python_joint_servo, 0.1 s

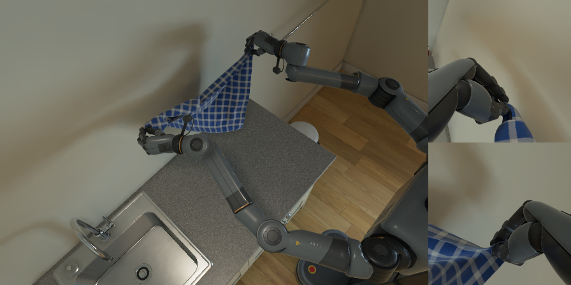R joints 86 41 -60 62 32 -41 57, 864 -126 1423, 67 8 -74, 74 3 67, 0, tips 14 39 124, 24 50 125, 6 51 126, -13 48 121. L joints 78 51 -54 52 12 -51 135, 871 405 1441, 94 -10 -34, -17 -96 -20, 0, tips 15 -39 123, 24 -52 125, 6 -51 126, -13 -47 121. Torso joints 783. Camera 250 567 2276, 42 -30 -86, -71 -70 -11
right.servo_j([1.507, 0.720, -1.040, 1.081, 0.555, -0.711, 0.993])
right.gripper.move(0.000)
right.move_thumb(0.014, 0.039, 0.124)
right.move_index(0.024, 0.050, 0.125)
right.move_middle(0.006, 0.051, 0.126)
right.move_ring(-0.013, 0.048, 0.121)
left.servo_j([1.360, 0.890, -0.936, 0.916, 0.214, -0.883, 2.352])
left.gripper.move(0.000)
left.move_thumb(0.015, -0.039, 0.123)
left.move_index(0.024, -0.052, 0.125)
left.move_middle(0.006, -0.051, 0.126)
left.move_ring(-0.013, -0.047, 0.121)
torso.move(0.783)

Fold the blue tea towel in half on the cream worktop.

right.servo_j([1.538, 0.677, -1.054, 0.993, 0.515, -0.687, 0.989])
right.move_thumb(0.022, 0.074, 0.107)
right.move_index(0.022, 0.028, 0.114)
right.move_middle(0.006, 0.038, 0.119)
right.move_ring(-0.012, 0.048, 0.121)
left.servo_j([1.351, 0.877, -0.939, 0.882, 0.195, -0.837, 2.369])
left.move_thumb(0.021, -0.072, 0.106)
left.move_index(0.022, -0.033, 0.115)
left.move_middle(0.006, -0.038, 0.119)
left.move_ring(-0.012, -0.048, 0.121)
